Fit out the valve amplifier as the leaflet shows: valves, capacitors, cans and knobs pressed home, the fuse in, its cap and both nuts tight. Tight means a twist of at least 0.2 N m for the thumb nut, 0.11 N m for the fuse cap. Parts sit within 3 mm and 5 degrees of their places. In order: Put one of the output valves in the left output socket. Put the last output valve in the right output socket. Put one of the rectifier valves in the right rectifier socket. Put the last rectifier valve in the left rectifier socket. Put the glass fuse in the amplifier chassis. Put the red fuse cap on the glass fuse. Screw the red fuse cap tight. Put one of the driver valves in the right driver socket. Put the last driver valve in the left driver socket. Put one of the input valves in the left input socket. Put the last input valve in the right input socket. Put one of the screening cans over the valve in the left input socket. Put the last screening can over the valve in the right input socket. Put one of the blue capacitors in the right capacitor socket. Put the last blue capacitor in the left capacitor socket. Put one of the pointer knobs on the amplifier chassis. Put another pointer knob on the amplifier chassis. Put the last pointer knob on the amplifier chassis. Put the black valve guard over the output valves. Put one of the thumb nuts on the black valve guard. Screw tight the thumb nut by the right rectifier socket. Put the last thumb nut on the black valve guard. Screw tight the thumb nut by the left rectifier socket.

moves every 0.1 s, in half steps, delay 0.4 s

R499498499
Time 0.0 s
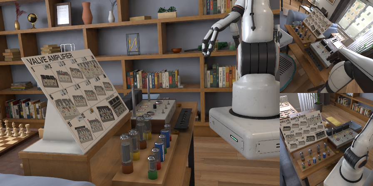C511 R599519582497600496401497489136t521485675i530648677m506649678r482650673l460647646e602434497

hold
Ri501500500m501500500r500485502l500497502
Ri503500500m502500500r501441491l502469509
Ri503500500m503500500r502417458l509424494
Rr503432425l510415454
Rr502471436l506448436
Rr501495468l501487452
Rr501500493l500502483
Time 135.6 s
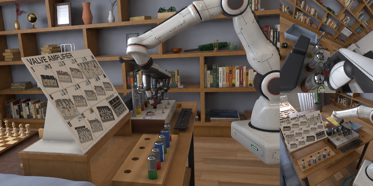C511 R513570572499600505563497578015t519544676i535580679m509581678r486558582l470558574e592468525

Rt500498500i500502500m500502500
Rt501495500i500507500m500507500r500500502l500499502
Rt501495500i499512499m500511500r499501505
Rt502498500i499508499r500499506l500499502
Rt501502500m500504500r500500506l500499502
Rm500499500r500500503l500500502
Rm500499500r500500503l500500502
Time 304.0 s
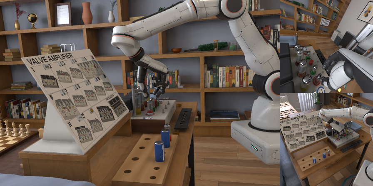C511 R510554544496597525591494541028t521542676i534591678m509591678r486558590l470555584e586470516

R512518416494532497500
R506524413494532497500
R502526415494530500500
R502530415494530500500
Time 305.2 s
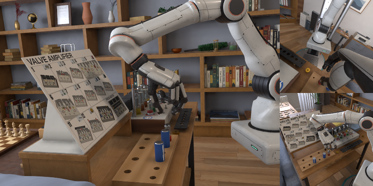C511 R523562492507598518598496480030t522541676i534592678m509592678r486557594l469555585e582474507

hold
R503506503499498501500
R504514501500496500500
R503522500500496500500
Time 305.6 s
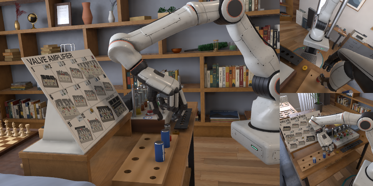C511 R522565489508598517597496476030t522541676i534592678m509592678r486557594l469555585e580475507

R500526500
R501528501
R501526501
R503520503499498501500
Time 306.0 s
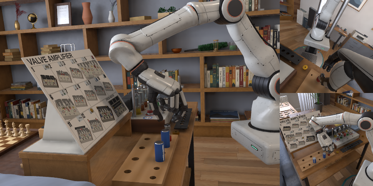C511 R523567489507598516597497478030t522541676i534592678m509592678r486557594l469555585e580475506

R503512503
hold
R501500501
hold
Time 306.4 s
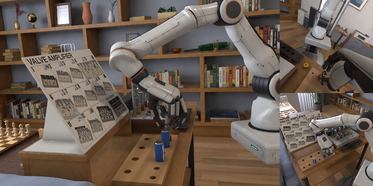C511 R522573489507598516598497479030t522541676i534592678m509592678r486557594l469555585e579477506

hold
Rt500502500i500497500m500498500
Rt500505500i500495500m500495500
Ri500495500
Rt500504500i500495500m500495500
Rt500504500i500495500m500495500
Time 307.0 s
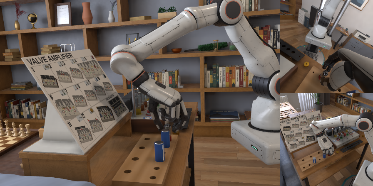C511 R522575489506599516598497480030t522541676i534592678m509592678r486557594l469555585e579477506

Ri500494500m500495500
Rt500499500i500499500m500499500
Rt500511497i499495498m500496498r500501498l501500499
Rt502523493i498491496m500492496r500500496l501501496
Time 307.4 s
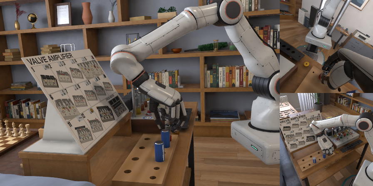C511 R522575489506599516598497480019t522546676i534585678m509586678r486557594l469555585e579477506

Rt503531489i497486495m499487494r500500496
Rt503528490r500500496l501501496
Rt503528490i497485495m499486494r500500496l501501497
R501494501r500500496l501501497
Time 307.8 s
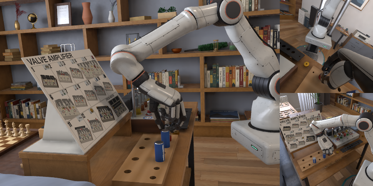C511 R522575489506599516598497480015t521547676i534583678m509584678r486557593l470555584e579477506

R501490501r500501496l500501497
R503486500r500501496l500500497
R503482500r499501496l500501497
R501468501500496500500
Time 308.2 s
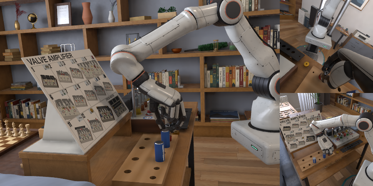C511 R522575489506599516598497480013t522549676i534582678m508583678r486557587l470557579e579477506

R502450504500488500500r499501497l500501497
R504426504501480499500
R506410508501476499500r500502498l500501498
R507414522501472499500
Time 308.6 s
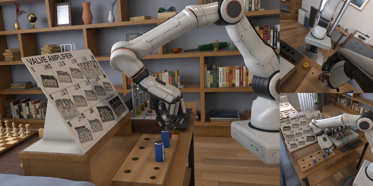C511 R523572489506599516598497480013t522549676i534582678m509583678r486558582l470558575e579476506

R510430539503466500500
R514456556503464500500
R517476567503464497500
R518484573503464497500
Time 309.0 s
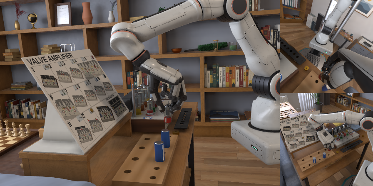C511 R523558490504599516600497493013t522549676i534582678m509583678r486559580l469559572e584473506

R518486573504464498500
R519486571504464498500
R519484571503462500500
R518486573503462500500
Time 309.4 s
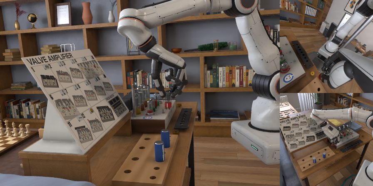C511 R524547502499599516598498520013t522549676i534582678m509583678r486560580l469560572e592468508

R516488574504464498500
R515488573504464498500
R512488570503464500500
R510490572503464500500
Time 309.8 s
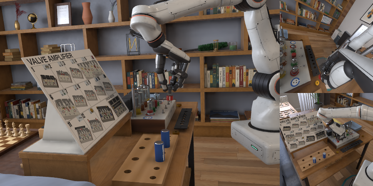C511 R527543519493599515586498550013t522549676i534582678m509583678r486560580l469560572e603464513

R508492572503464500500
R505494572503464500500
R503496571503464500500
R502498569501464501500
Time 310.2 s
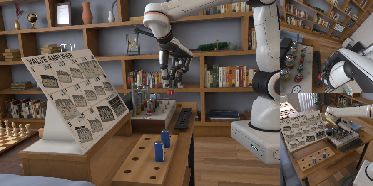C511 R529541533490599513571498570013t522549676i534582678m509583678r486560580l469560572e615461517

R500498571501462501500
R499498569504462501500
R498500568503464503500
R496502570503464503500
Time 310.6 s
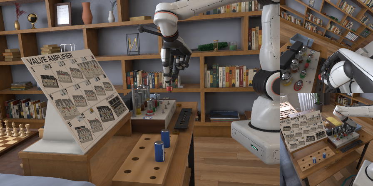C511 R529540548487599510549498587013t522549676i534582678m509583678r486560580l469560572e627460519

R496500570503464503500
R498500568503464503500
R496498567503464503500
R495502568503464503500
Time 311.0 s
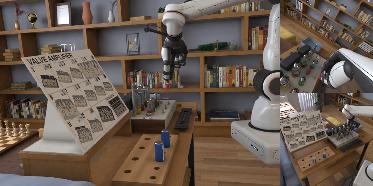C511 R528540565484599505519498598013t522549676i534582678m509583678r486560580l469560572e637460519

R492508571503466503500
R482528570503472503500
R473550565503480503500
R474564549
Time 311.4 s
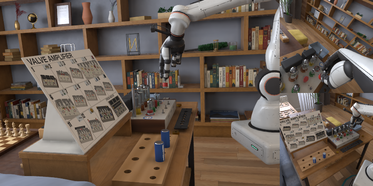C511 R526540579483599500490499600013t522549676i534582678m509583678r486560580l469560572e642460516

R480566533
R489554515
R499538504503500503500
R503520500
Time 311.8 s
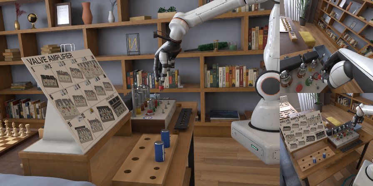C511 R521548593484599496471499596013t522549676i534582678m509583678r486560580l469560572e635460516

hold
R500500500
hold
R499500499
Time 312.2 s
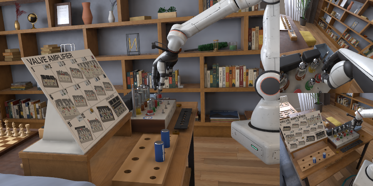C511 R519558596483599497471498596013t522549676i534582678m509583678r486560580l469560572e629459520

R496502496504500498500
R493506493510500498500
R494508495
R497508497
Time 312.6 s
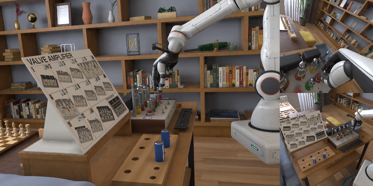C511 R519559596483598498471497596013t522549676i534582678m509583678r486560580l469560572e629459520

R500508500500498500500
R501506499
hold
R500500500
